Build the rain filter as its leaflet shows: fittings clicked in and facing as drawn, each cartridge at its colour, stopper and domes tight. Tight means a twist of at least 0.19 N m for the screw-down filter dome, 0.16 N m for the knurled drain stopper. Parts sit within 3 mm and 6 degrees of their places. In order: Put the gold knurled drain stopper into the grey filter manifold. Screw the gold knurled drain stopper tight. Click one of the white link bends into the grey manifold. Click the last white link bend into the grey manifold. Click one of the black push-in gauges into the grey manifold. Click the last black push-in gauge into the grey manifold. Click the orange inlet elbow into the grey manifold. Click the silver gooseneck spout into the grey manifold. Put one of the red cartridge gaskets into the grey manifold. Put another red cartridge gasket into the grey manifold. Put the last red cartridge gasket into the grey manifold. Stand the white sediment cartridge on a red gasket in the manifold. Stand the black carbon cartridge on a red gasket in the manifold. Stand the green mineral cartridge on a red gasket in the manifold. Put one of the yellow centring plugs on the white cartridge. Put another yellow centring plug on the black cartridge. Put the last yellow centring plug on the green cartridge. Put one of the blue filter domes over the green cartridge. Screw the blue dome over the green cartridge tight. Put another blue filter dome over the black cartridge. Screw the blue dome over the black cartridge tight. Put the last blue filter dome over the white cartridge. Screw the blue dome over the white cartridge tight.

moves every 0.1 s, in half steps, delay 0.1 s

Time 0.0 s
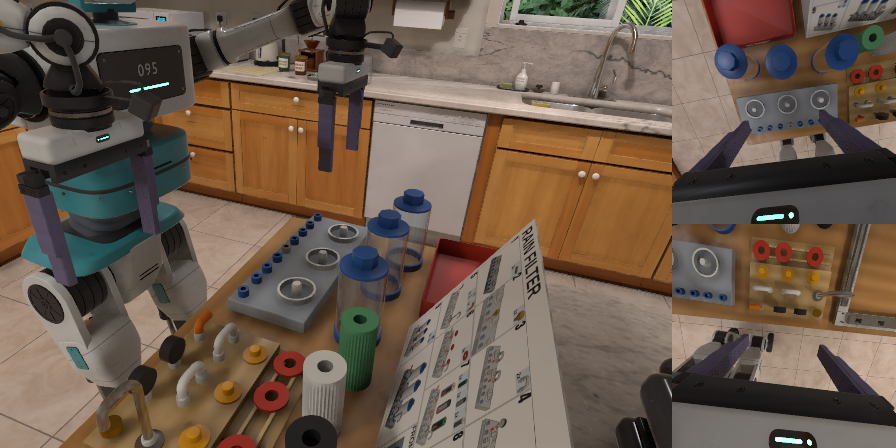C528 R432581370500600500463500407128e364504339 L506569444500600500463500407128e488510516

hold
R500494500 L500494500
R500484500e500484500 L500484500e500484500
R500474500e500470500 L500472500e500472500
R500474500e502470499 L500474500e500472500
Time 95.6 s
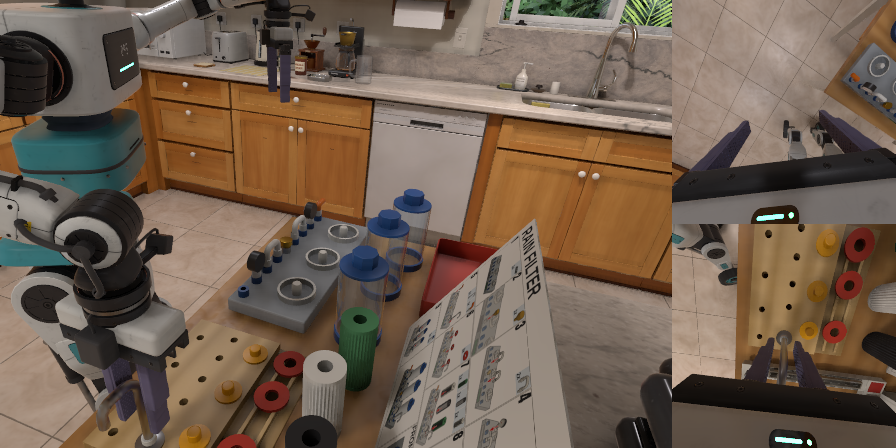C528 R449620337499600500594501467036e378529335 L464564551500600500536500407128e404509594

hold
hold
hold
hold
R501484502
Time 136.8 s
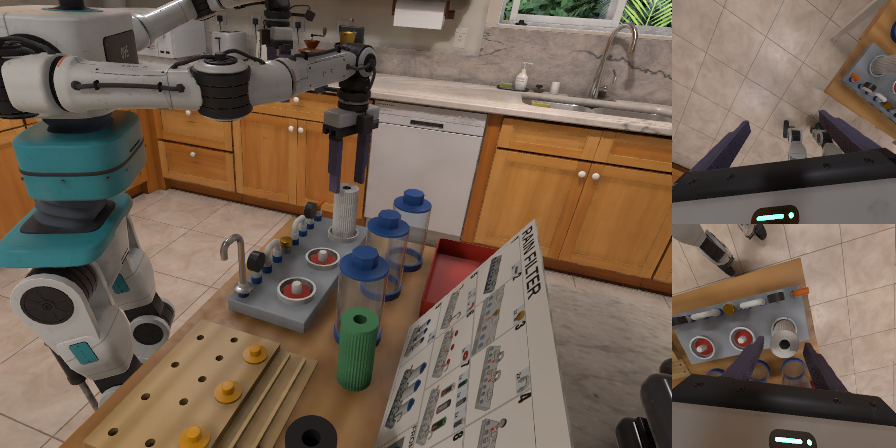C528 R512593472500600500570500572073e460534418 L464564551500600500536500407128e404510593

R493446461500538500500
R491454450500538503500
R490464440500538503500
R489472433500538500500
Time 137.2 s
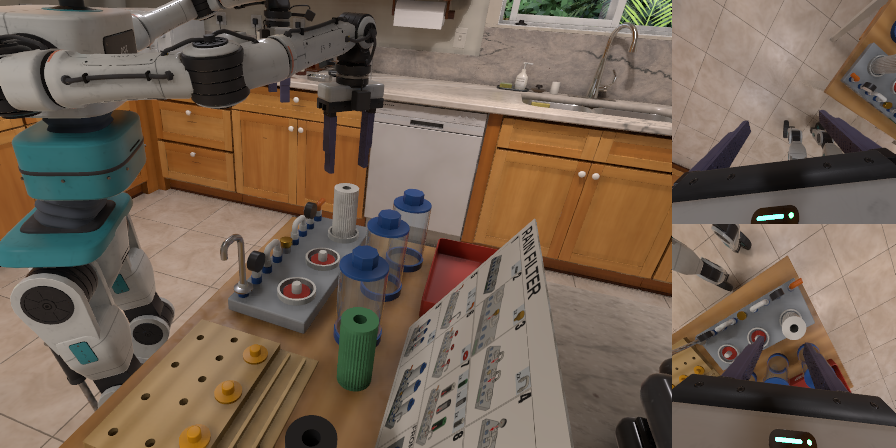C528 R511581463500600501587500549073e459527410 L464564551500600500536500407128e404509593

R488480425500536500500
R487484418500536503500
R488490413500538503500e480498425
R487496408501538502500e477496425
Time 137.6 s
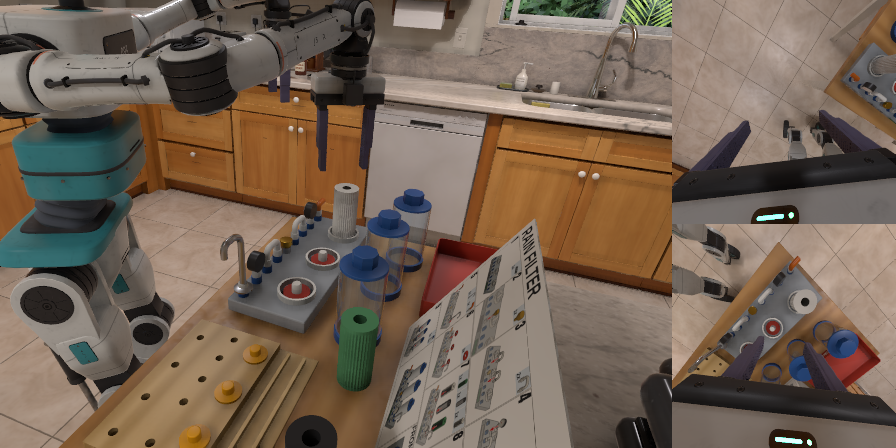C528 R508576447500600501597500523073e457527394 L464564551500600500536500407128e404509593

R486500404500538500500
R486504401498538501500
R487506400500538503500
R487512397501538502500
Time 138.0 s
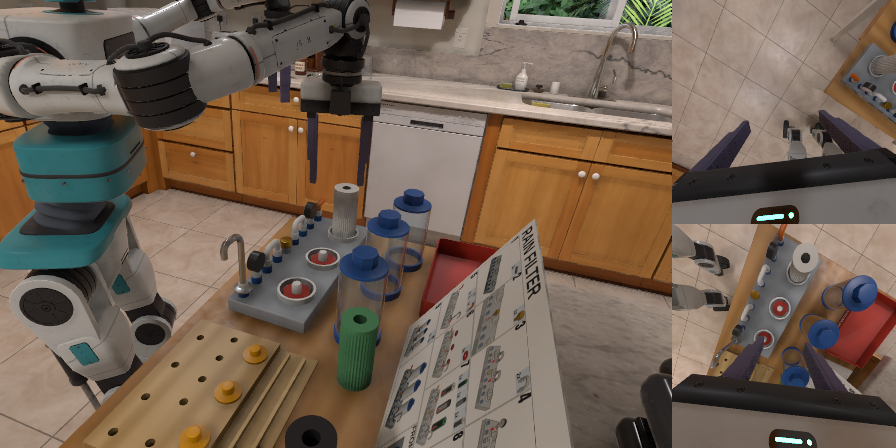C528 R505575426501600501600499493073e451528377 L464564551500600500536500407128e404510593

R489514396500538500500
R489518396498536501500
R490520397498536501500e457504447
R492520396500538500500
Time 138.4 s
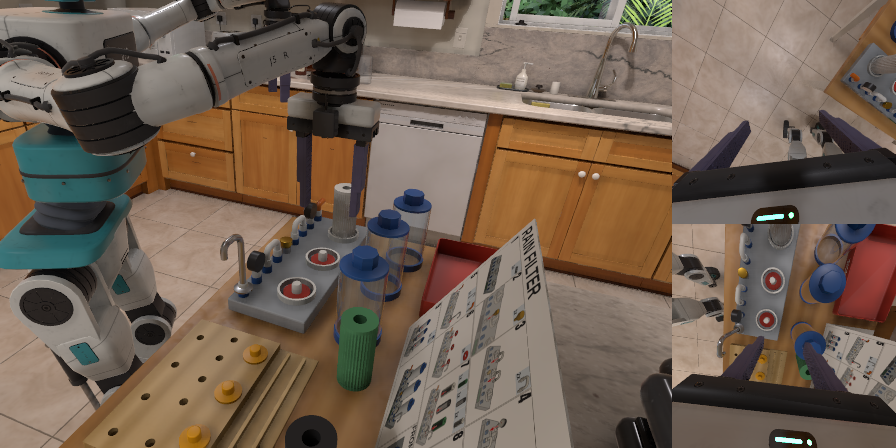C528 R502579401500600502593500462073e439531360 L464564551500600500536500407128e404510593

R492522396500538500500
R493524397500538500500
R494522402500538500500
R494524405500538500500
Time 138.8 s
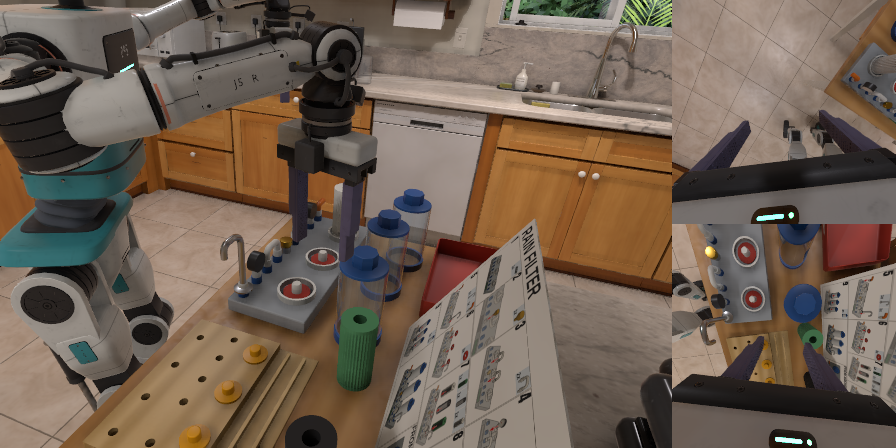C528 R501583381501600502580500440073e432532353 L464564551500600500536500407128e404509594

R497524408500538500500
R498526412497538500500
R498524415497538500500
R499522419500538500500
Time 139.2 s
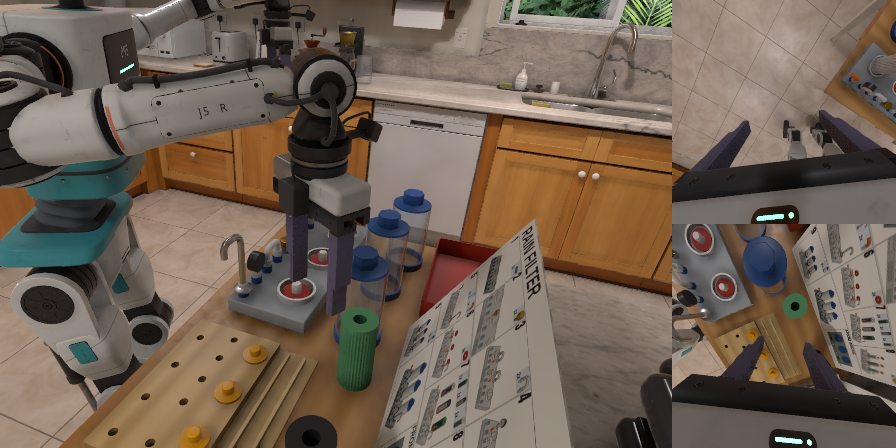C528 R500589361501600502559501419073e426534348 L464564551500600500536500407128e403509594

R500522423500538500500
R502522429499536498500
R502520435499536498500
R503518439499538498500
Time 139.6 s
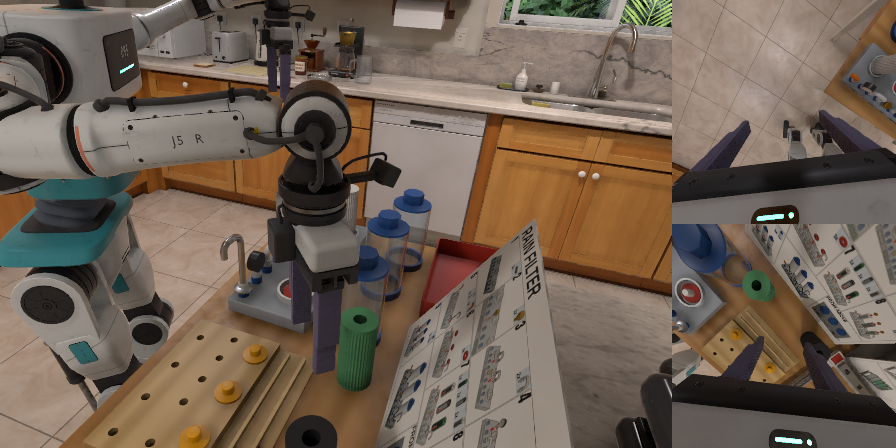C528 R499594344502600501534501406073e424536347 L464564551500600500536500407128e403509594

R504518446499538498500e507498502
R503516452499538498500e508498503
R504512456499538498500e511500506
R504512462500538500500e514500509
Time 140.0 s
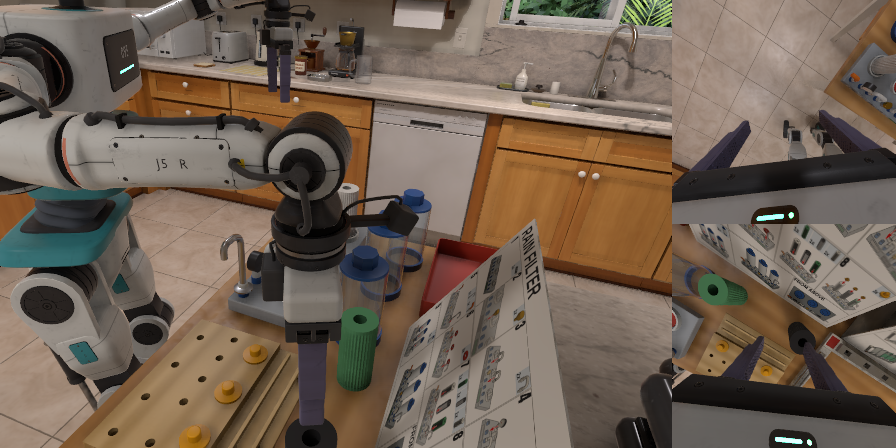C528 R500598332503600501505501400073e425536348 L464564551500600500536500407128e404510593

R504510470500538500500
R503508476497538500500
R503506482497536500500
R502506487499534498500
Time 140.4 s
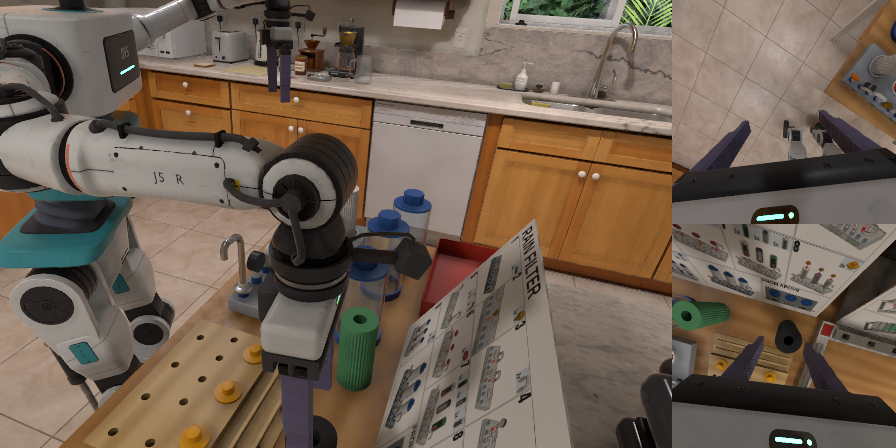C528 R501600325503600500476500403073e428536350 L464564551500600500536500407128e404510593

R500508494500526500500
R500508497500516500500
R500506500500508500500
R500502500
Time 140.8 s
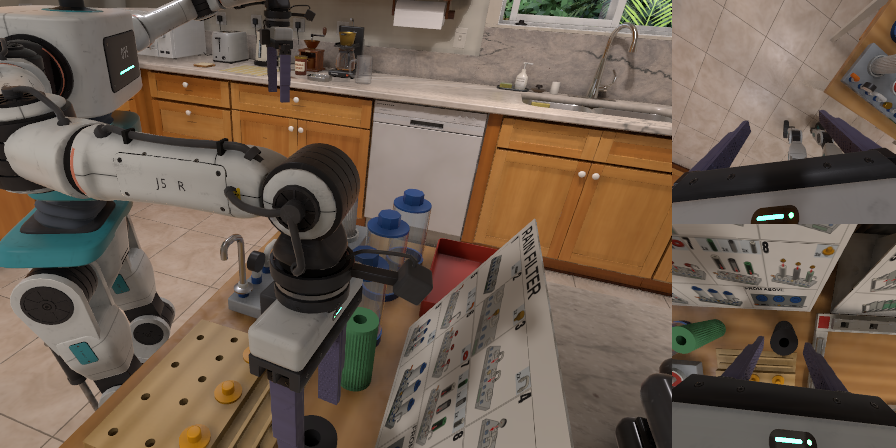C528 R501601323503600499457500410073e429537351 L464564551500600500536500407128e404510593

hold
hold
R500520500
R500538497
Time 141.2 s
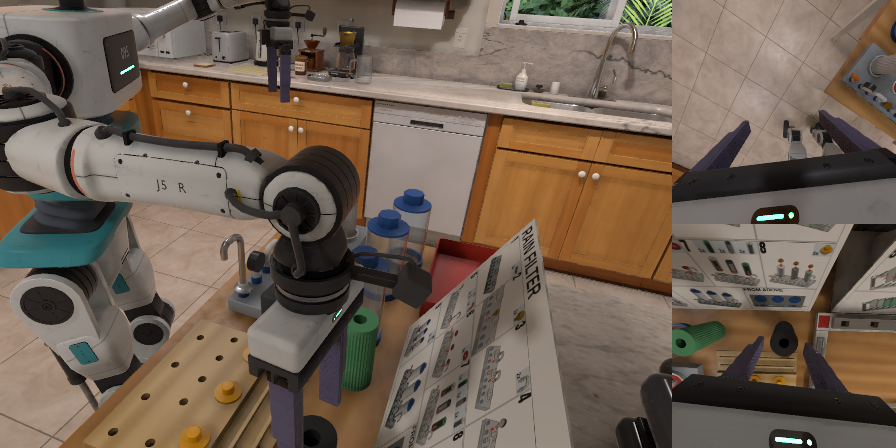C528 R501602323503600499456500410073e429537351 L464564551500600500536500407128e404510593

R500548497
R500550500
R501546502
R501538502
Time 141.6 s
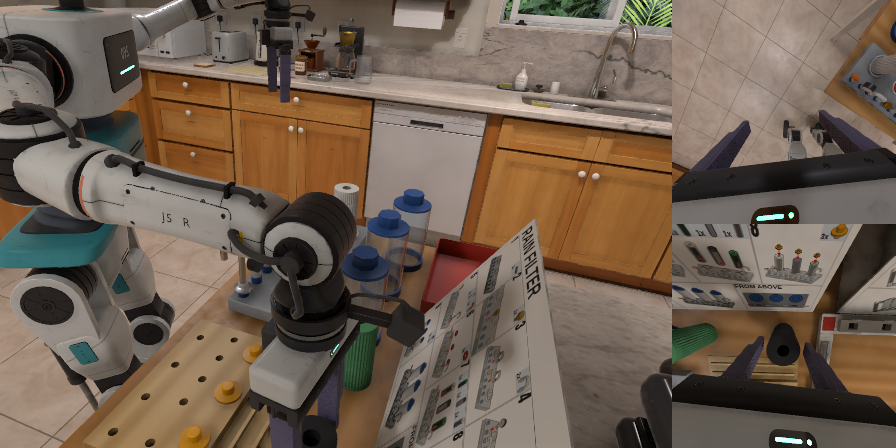C528 R501613323502600499456500410073e429540351 L464564551500600500536500407128e404510593

R500524500
hold
hold
hold
R500500500500500500460
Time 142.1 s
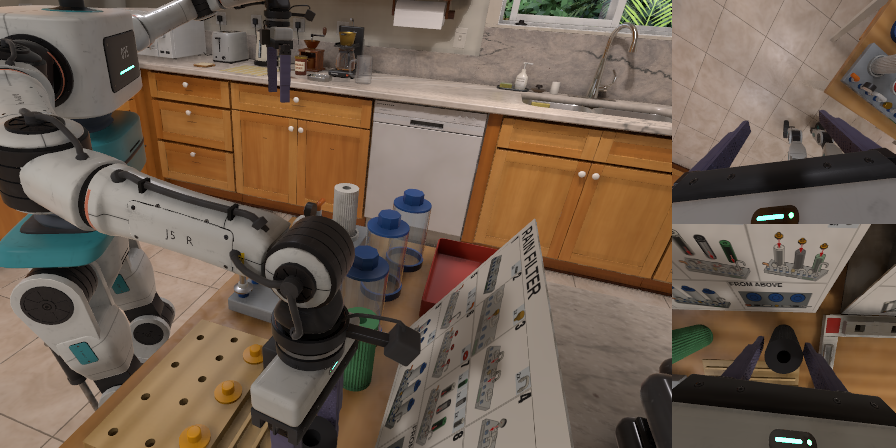C528 R501617323503600499456500410073e430543352 L464564551500600500536500407128e404510593

R500500500500500500460
R500500500500500500460
hold
R500500500500500500460
R499500498500500500490
